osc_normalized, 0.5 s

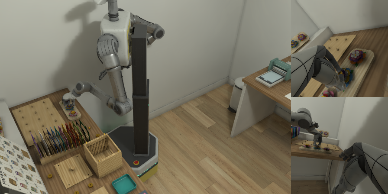R 161 -141 58, 32 54 -78, 87 16 47, 104, tips 9 -10 133, 25 112 135, 6 113 135, -11 113 131. L 404 157 34, 11 -4 -99, -99 -7 -11, 0, tips 18 -39 122, 19 -63 124, 7 -47 74, -11 -45 66. Base. Camera -226 1709 1349, 3 -79 -62, -100 -4 0

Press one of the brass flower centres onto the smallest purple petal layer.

[0.000, 0.000, 0.000, 0.000, 0.000, 0.000, -1.00, 0.000, 0.000, 0.000, 0.000, 0.000, 0.000, 0.000, 0.000, 0.000, 0.000, 0.000, 0.000, -0.004, -0.001, 0.023, 0.000, 0.000, 0.000, 1.00, 0.001, -0.007, -0.002, 0.006, 0.004, 0.000, 0.000, -0.006, -0.006, 0.000, 0.000, 0.000, 0.000, 0.000, 0.000]
